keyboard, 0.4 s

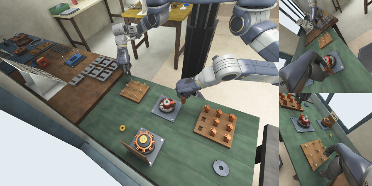R -157 513 614, 0 100 0, -4 0 -100, 52, tips 15 14 124, 24 81 126, 6 80 125, -10 40 66, -21 39 59. L 132 513 371, -1 100 -3, 89 0 -45, 0, tips 15 -35 124, 16 -55 125, 6 -45 63, -10 -43 56, -22 -42 51. Base. Camera 1441, -13 77 63, 99 17 0

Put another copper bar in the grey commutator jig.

R> x1 L> a18 r1 w16 e16 x1
